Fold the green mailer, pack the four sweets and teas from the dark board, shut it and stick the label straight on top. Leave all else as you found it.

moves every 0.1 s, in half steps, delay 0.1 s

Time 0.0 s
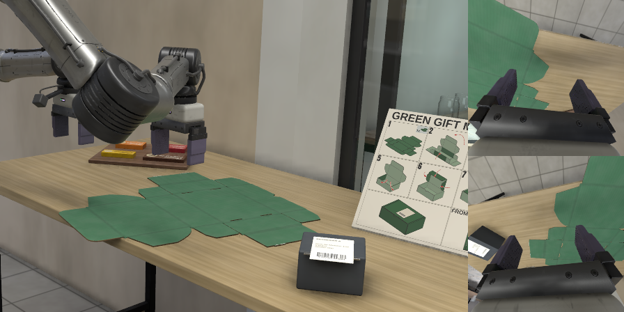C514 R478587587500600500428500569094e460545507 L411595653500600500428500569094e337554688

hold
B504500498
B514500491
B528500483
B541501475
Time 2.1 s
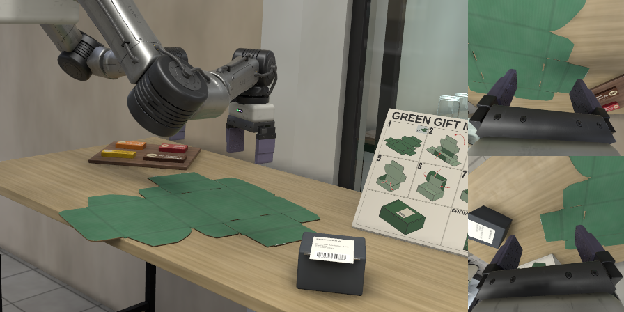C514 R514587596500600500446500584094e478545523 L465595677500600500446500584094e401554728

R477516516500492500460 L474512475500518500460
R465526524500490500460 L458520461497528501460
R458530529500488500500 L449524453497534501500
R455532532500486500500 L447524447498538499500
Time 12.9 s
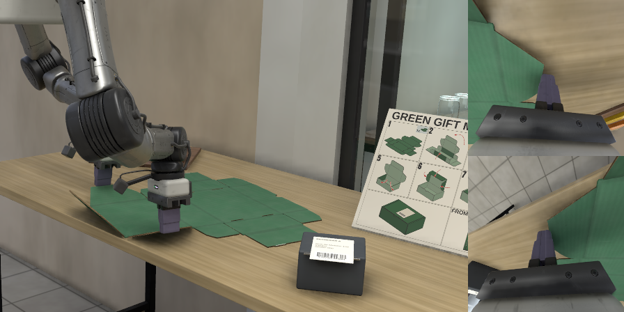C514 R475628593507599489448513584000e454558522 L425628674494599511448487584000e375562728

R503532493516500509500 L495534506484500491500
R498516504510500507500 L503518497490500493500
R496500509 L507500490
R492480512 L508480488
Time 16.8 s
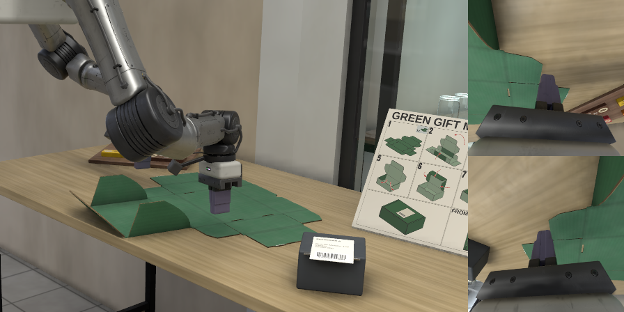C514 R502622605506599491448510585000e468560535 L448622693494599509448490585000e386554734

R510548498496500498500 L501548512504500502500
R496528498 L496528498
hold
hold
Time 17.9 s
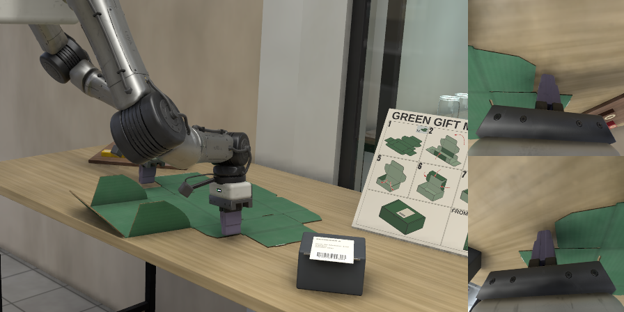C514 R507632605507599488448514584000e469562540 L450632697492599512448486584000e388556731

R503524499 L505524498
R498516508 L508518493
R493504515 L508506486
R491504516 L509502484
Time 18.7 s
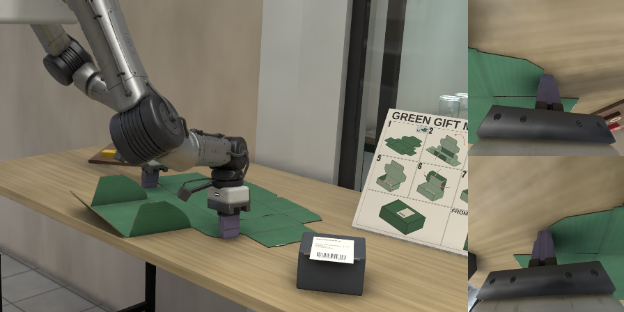C514 R506635606508599487448515584000e468564543 L452635695492599512448485584000e391558728

R495468511 L508468488
R490460517 L512458483
R487462518504500502500 L514460480
R499496502509500504500 L501496498492500494500
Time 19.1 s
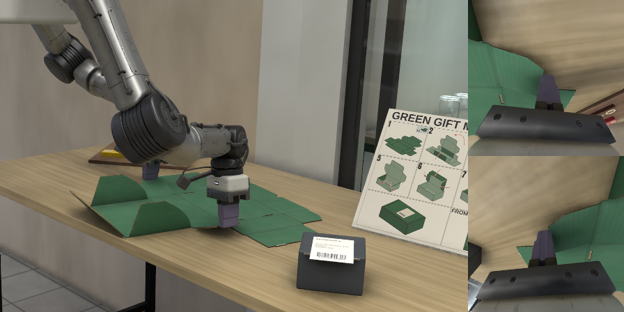C514 R505628608508599487448515584000e469563542 L453628694492599513448485584000e391556730

R510536483516500509500 L488536517485500489500
R508548482517500510500 L486546516483500488500
R503536493516500509500 L495536506484500491500
R500516504 L503516497
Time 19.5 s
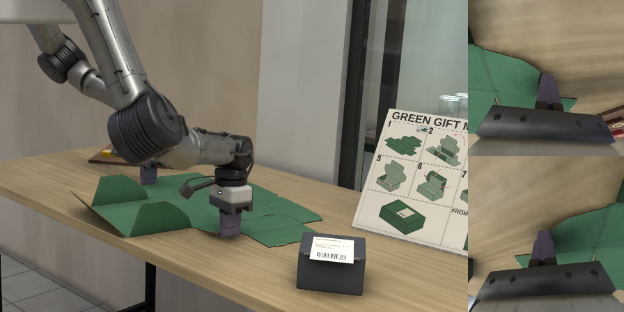C514 R506633606503600496447505585000e468562539 L451633696497600504448495585000e386557731

R495496511 L506498492496500498500e505498502
R492478514502500501500 L508478488e508492506
R491462516 L511460485e507492508
R485454524 L515452476e512494503
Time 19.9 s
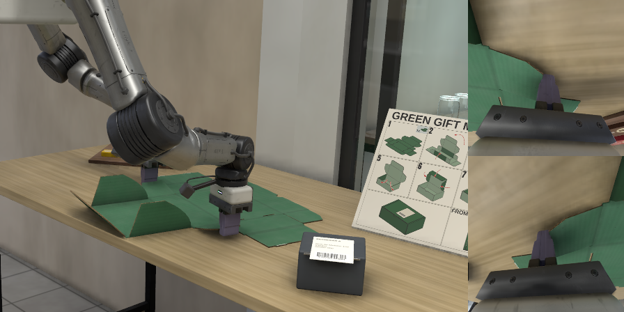C514 R506632607500600500448500585000e468562539 L452632695499600500448500585000e386556732

R479452532 L522452466e521496498
R474456543 L529456456
R469466549 L532466449
R464482554 L535480443
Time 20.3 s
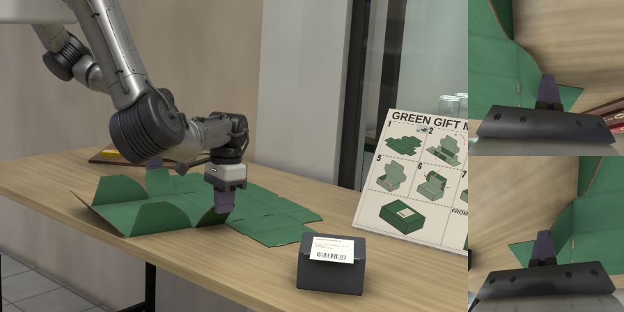C514 R501622614500600500447500585000e468562540 L457622688500600500448500585000e390555732

R465492552 L533492447
R464500554 L533500447
R467506553 L533506447
R469520549 L532518449
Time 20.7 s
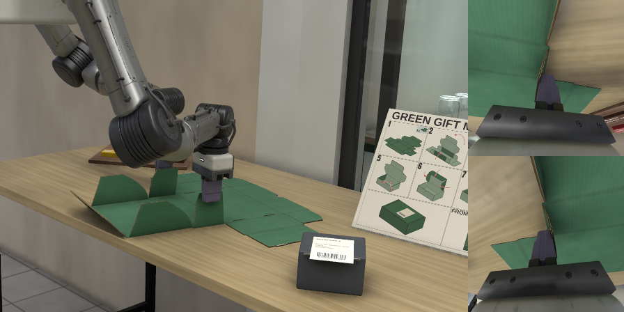C514 R494620626500600500447500585000e467567548 L464620676499600500447500585000e398558724

R473532545 L528532453
R477540536 L521540463e527508460
R483542527 L517542473
R487538518 L512538483501500498500
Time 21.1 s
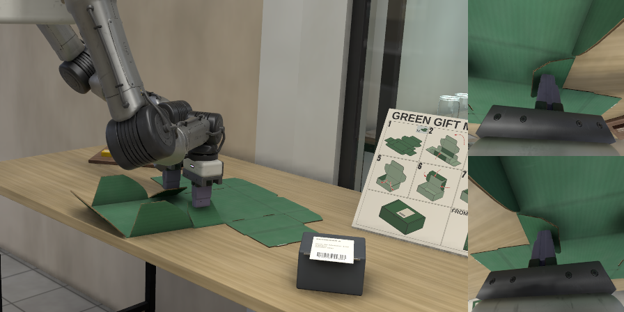C514 R489626634500600500447500585000e464570557 L469626667499600500447500585000e405560714

R494528508 L504530491
R497520503 L502520496
R499514502 L501512498
L501512498
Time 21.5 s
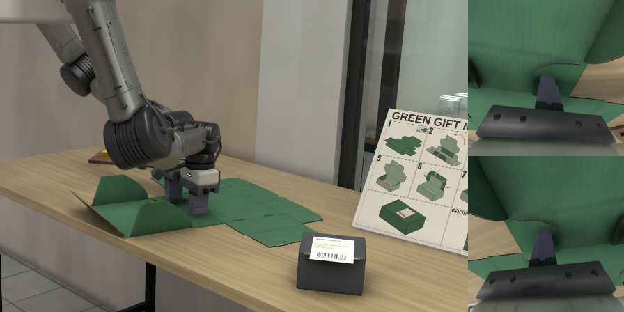C514 R487632637500600500447500585000e462571561 L471632665500600500447500585000e407561709

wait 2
R508486488496500505500 L486474520
R516462474493500510540 L472436542
R521444472492500514540 L466412555
R521440472492500514540e534480483 L462414549e468470571
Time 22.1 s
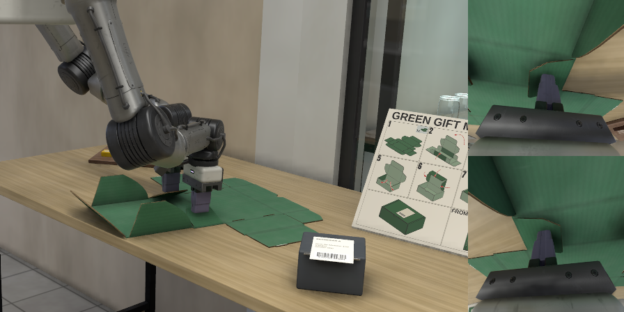C514 R489629634496600497447500585000e464571559 L468626669500600500447500585000e403560716

R521438468492500514540 L441434533503496503500
R520442470492500514534 L416456515506492505500
R513456475492500512500 L395476498507488508500
R509470484495500506500 L390488491509488509500
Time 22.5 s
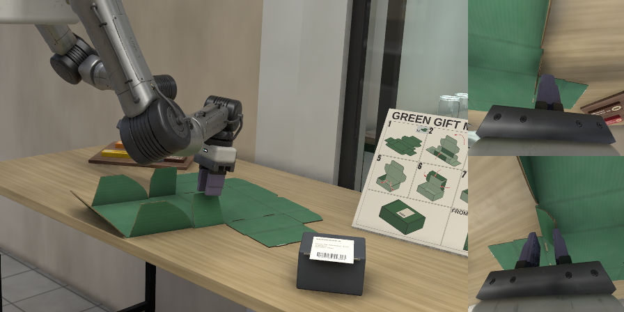C514 R494615628486599492447500585030e471567556 L455611677499600502445498584000e394557728

R506484492497500503500 L389494487509488509500
L394496487508488506500e441506508
R498500499 L415496490506490505500
R499500502 L443496496505494504500
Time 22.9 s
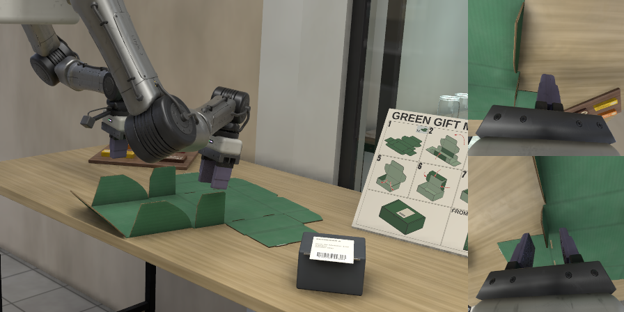C514 R495611626483598489447500585046e473566555 L432609674494599508438489578000e380558731

L473498496503496503500
hold
hold
hold
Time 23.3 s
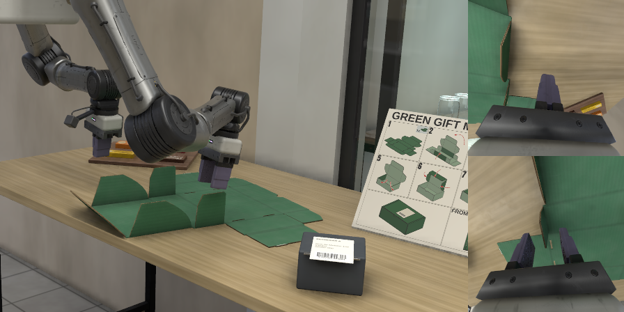C514 R495611626483598489447500585046e472566555 L424609674491599510436486575000e375559731

R503522497
R506544496
R503554497
R503550499
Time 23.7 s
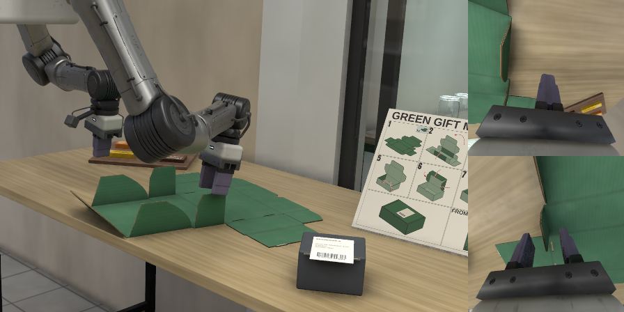C514 R496616625483598489447501585046e472566555 L424609674491599510436486575000e375559731

R500540500
R500526500
R500514500
hold
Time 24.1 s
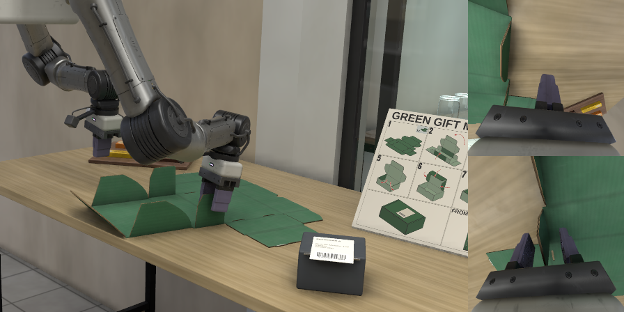C514 R496624625483598489447500585046e470567557 L424609674491599510436486575000e375559731

hold
R500498500500500500460
R500498500500500500460
R500500500500500500460
hold
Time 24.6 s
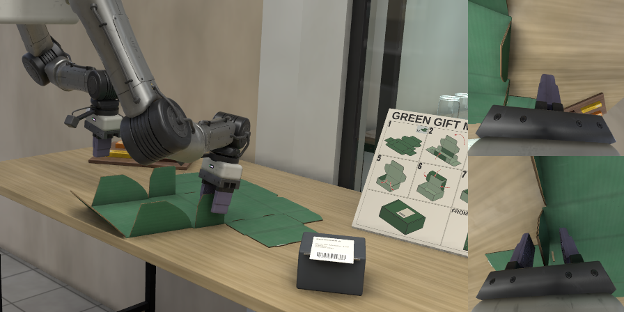C514 R496625625483598489447500585046e470567557 L424609674491599510436486575000e375559731

R500500500500500500460
R500500500500500500465
hold
hold
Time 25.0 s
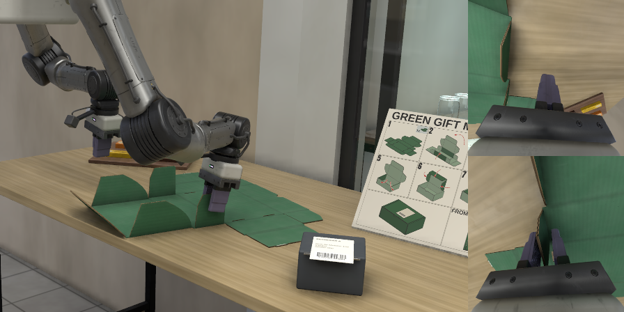C514 R496625625483598489447500585022e470567557 L424609674491599510436486575000e375559731

hold
hold
hold
hold
R508498502500492500500
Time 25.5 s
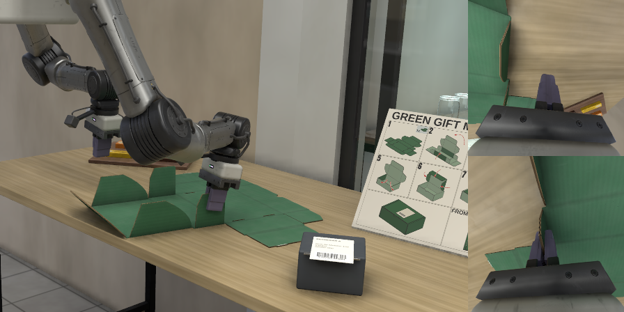C514 R496625625483598489447500585002e470567557 L424609674491599510436486575000e375559731

R517498506500484500500
R527498508500476500500
R534500513500468500500
R538500517500460500500
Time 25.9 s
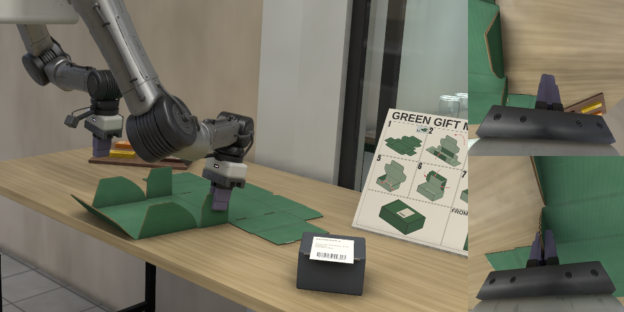C514 R498625626484598487440500580002e473566559 L424609674491599510436486575000e375559731

R542498524500456500500
R543498526500454500500
R541500530500452500500
R537500534500454500500
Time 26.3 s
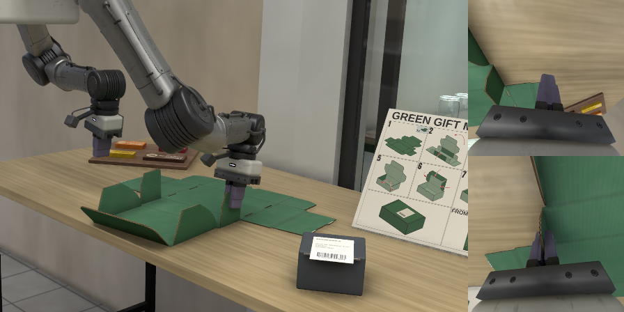C514 R508625631489598482416500554002e481563566 L424609674491599510436486575000e375559731

R534498537500454500500
R531498543500454500500
R528500544500454500500
R521500545500454500500
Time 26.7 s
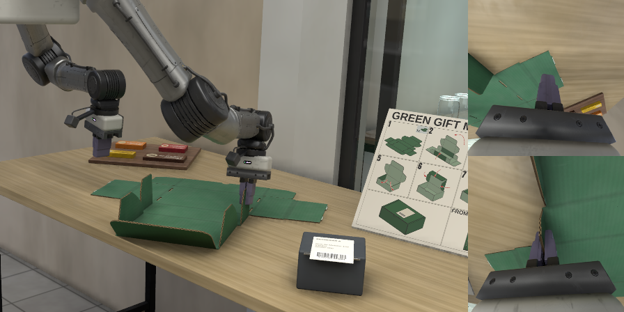C514 R516625639495598479402500521002e487559576 L424609674491599510436486575000e375559731

R517498545501454498500
R513498550501454498500
R510500551500454500500
R505500553500454500500
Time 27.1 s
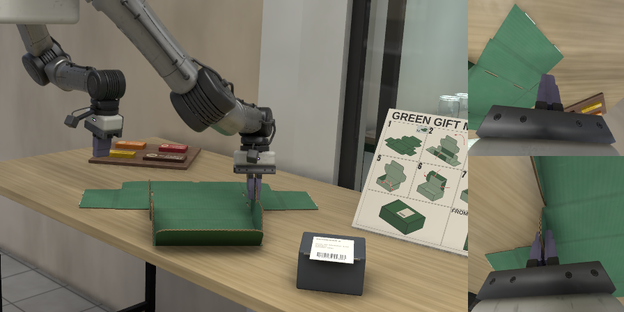C514 R520625649503598479401500485002e490556586 L424609674491599510436486575000e375559731

R501500551500454500500
R495500548500454500500
R491498549502454501500
R487498549502454501500
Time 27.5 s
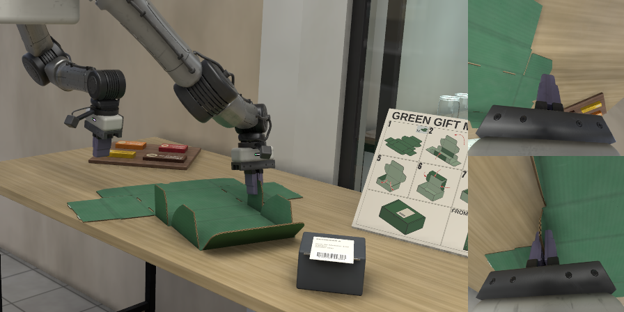C514 R521625660510598482413500451002e491553596 L424609674491599510436486575000e375559731

R482498549500454500500
R477500546500454500500
R476500544500454500500
R472500542500454500500
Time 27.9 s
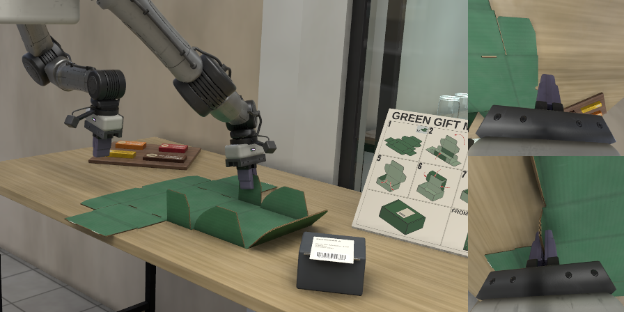C514 R517625671516598486436500423002e490551603 L424609674491599510436486575000e375559731

R469500539500454500500
R463500538500454500500
R462498535500454500500
R461498533502454501500
